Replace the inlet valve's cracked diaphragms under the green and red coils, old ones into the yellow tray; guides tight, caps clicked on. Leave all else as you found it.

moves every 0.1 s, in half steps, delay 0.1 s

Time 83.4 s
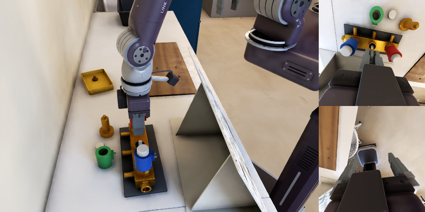C539 R579592537501600500578499563094e612483503 L488619367500600500483500599016e519500381

L502524500
hold
L504500500
hold
hold
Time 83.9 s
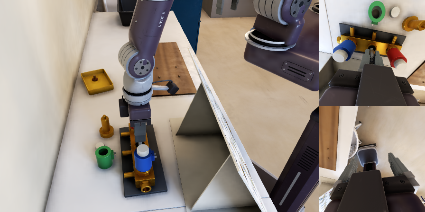C539 R579592537501600500578499563094e612483503 L488622367500600500483500599016e517502381

hold
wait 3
L502500500
L502502500
L502504500
L502506500
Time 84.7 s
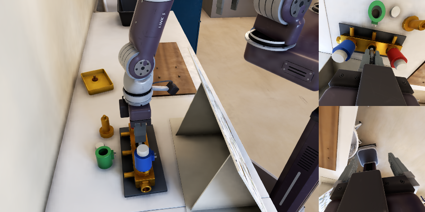C539 R579592537501600500578499563094e612483503 L488623367500600500483500599016e517503381

L504508498
L504510498
L502510500
L502508500
L502508500
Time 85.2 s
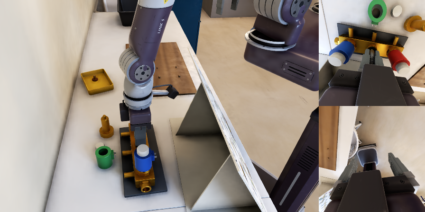C539 R579592537501600500578499563094e612483503 L488626367500600500483500599016e516505380

L502508500
L502504500
hold
hold
L502500498500500500515
L502500498500500500514
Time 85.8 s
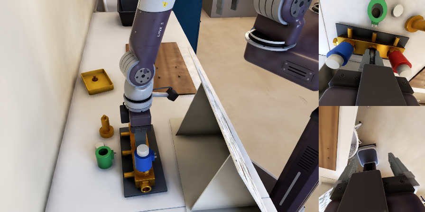C539 R579592537501600500578499563094e612483503 L488628367500600500483500599031e515507380

hold
hold
L504488500
L504472500
L500448502
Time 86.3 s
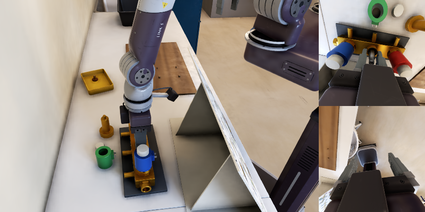C539 R579592537501600500578499563094e612483503 L488626367500600500483500599030e516505380

L495426505
L482424518500500500512
L464440536
L444464552502500500519
L428484562
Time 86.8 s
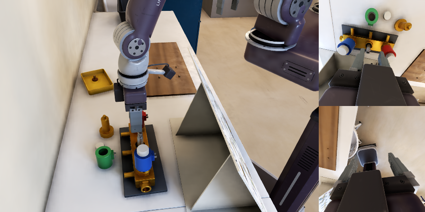C539 R579592537501600500578499563094e612483503 L482610372500600499483501599054e519495387

L422500567
L421510569
L435522561
L452532545
L471536527
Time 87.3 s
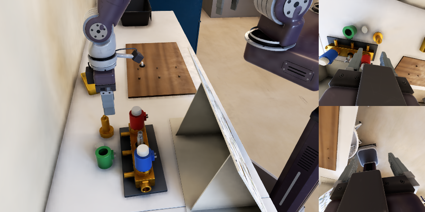C539 R579592537501600500578499563094e612483503 L463613388500600500483500599054e509505397

L486530513
L498518504
L502506500500500500500
hold
hold
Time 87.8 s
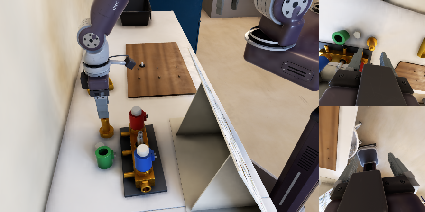C539 R579592537501600500578499563094e612483503 L460619391500600500483500599054e506509398

hold
hold
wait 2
L502512500500504500500
L500528500500508500500
L500542498500516502500
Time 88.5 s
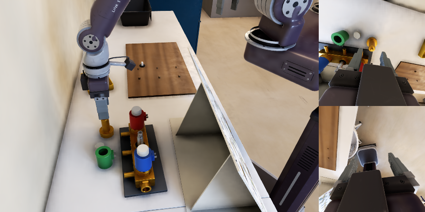C539 R579592537501600500578499563094e612483503 L460622391501600500486500599054e505511398

L500548498500520502500
L502552500500518500500
L502552500500514502500
L502550500
L502546498
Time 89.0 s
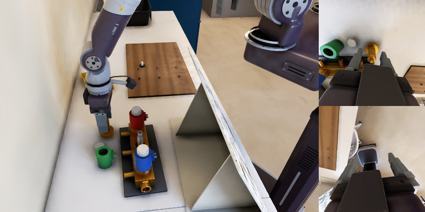C539 R579592537501600500578499563094e612483503 L459636391500600500499500600054e502522397

L502536498
L504524500
L502510500
hold
hold
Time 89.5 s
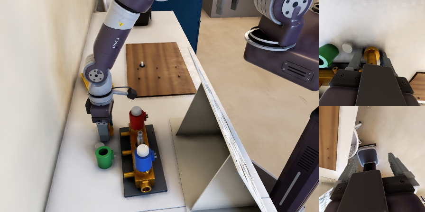C539 R579592537501600500578499563094e612483503 L459642390500600500499500600054e501527397

L502498500500500500480
hold
hold
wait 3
L504480498
L504458498
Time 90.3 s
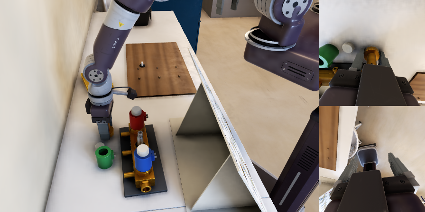C539 R579592537501600500578499563094e612483503 L460642391500600500499500600044e501527397

L509428495500498500500
L517408490500496500500
L529402477500492500500
L542406467500490498500
L558420454500490498500
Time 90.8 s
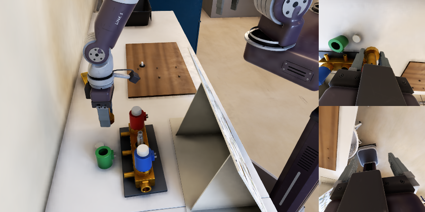C539 R579592537501600500578499563094e612483503 L463622387499600500495500600044e508507395

L569436444500488498500
L578456437500488498500
L580474435500490498500
L573492440500492498500
L560504451498494498500
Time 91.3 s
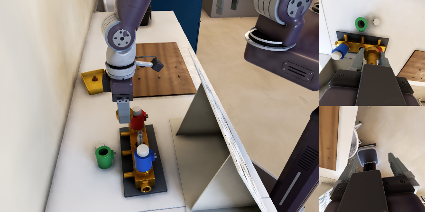C539 R579592537501600500578499563094e612483503 L483610371499600501485499599044e520495385

L540524470498496498500
L518540486
L506540497500498500500
L502526498
L504510500
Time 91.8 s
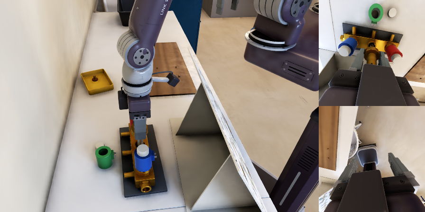C539 R579592537501600500578499563094e612483503 L488618367500600500483500599044e519500381

hold
hold
hold
hold
hold
hold
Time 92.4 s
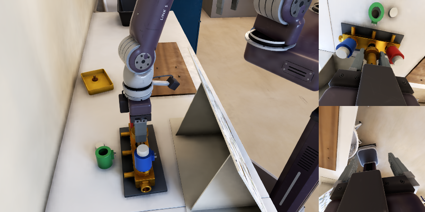C539 R579592537501600500578499563094e612483503 L488619367500600500483500599044e519500381

hold
L502498500
L502500500
L502504498
L502506498
L502508500
Re500502500 L504508500e488506497
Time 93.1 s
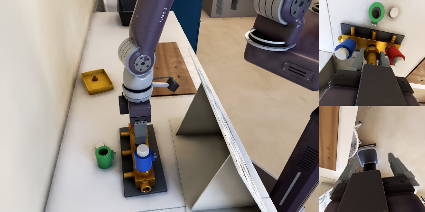C539 R579592537501600500578499563094e612483503 L488620367500600500483500599044e518501381

L504508500
L502508498
L502510500
L504508500
L504508500
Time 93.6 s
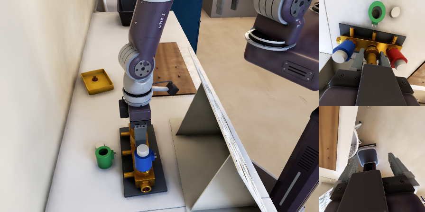C539 R579592537501600500578499563094e612483503 L488624367500600500483500599044e516503380

L502508500
L502508500
L502508500
L502508498
L502508498
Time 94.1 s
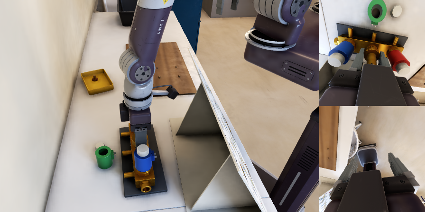C539 R579592537501600500578499563094e612483503 L488627367500600500483500599044e515506380

L502508500
L504508500
L502504500
L502502498
L502502500
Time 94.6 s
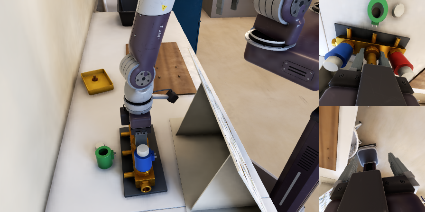C539 R579592537501600500578499563094e612483503 L488629367500600500483500599044e514508379

L502502500
L502504500
L502506498
L502504498
L502496500
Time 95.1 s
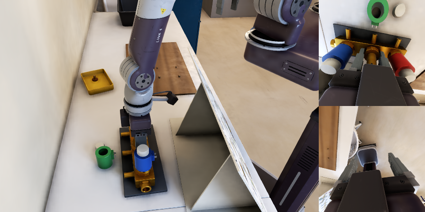C539 R579592537501600500578499563094e612483503 L488631367500600500483500599044e514509379

hold
hold
hold
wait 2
L502496500500504500500
L502496500500524500500
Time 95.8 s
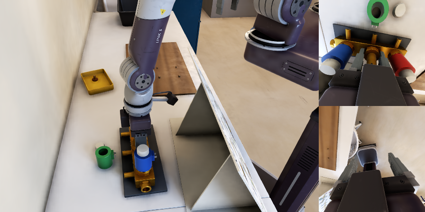C539 R579592537501600500578499563094e612483503 L488631367500600500484500599044e514509379

L502496500500550500500
L502498500500576502500
L502498500500594502500
L502498500500604502500
L502498500500606502500
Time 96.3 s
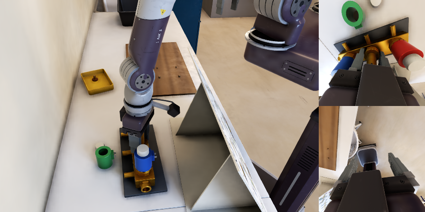C539 R579592537501600500578499563094e612483503 L488631367500600500551500586044e514509379

L502498500500606502500
L502498500500608502500
L502498500500608502500
L502498500502606502500
L502498500502606502500
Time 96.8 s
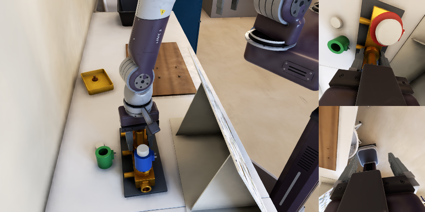C539 R579592537501600500578499563094e612483503 L488631367501600500600499506044e514509379

L502498500502606502500
L502498500500600502500
L502498500502588502500
L502498500502566502500
L502498500502544502500
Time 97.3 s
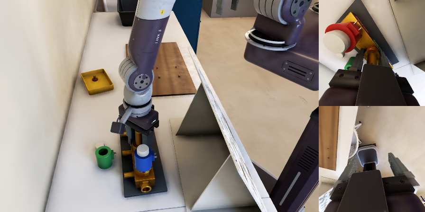C539 R579592537501600500578499563094e612483503 L488631367501600500570499429044e514510379

L502496500502522502500
hold
hold
L502498500502498502515
L502498500502492502510
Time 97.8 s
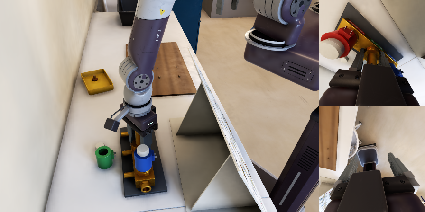C539 R579592537501600500578499563094e612483503 L488631367501600500566499424058e514509379

L502498500502470502500
L502498500500444500500
L502498500500418500500
L504498500500402500500
L504498500500396500500
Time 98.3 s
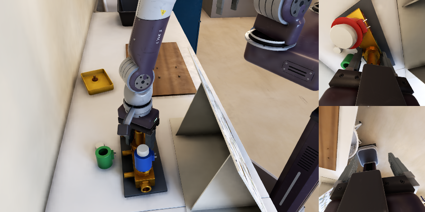C539 R579592537501600500578499563094e612483503 L488631367500600501598500480054e514509379

L502498500500394500500
L502498500500394500500
L502498498500394498500
L502498498500396498500
L502498500500396500500
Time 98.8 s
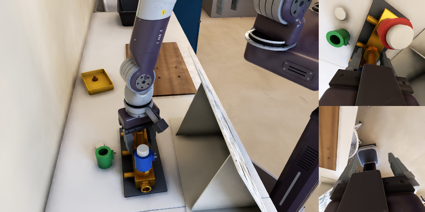C539 R579592537501600500578499563094e612483503 L488631367500600500579500562054e514509379

L502498500500394500500
L502496500500394500500
L502496500500394500500
L502498500500396500500
L502498498500396500500
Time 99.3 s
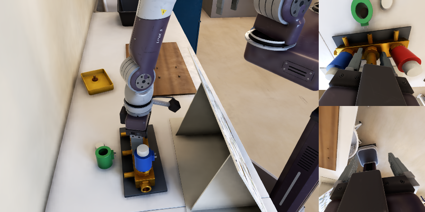C539 R579592537501600500578499563094e612483503 L488631367500600500495500600054e514509379

L502498498500394500500
L502498500502394500500
L502498500502394500500
L502498500500394498500
L504498500500394498500
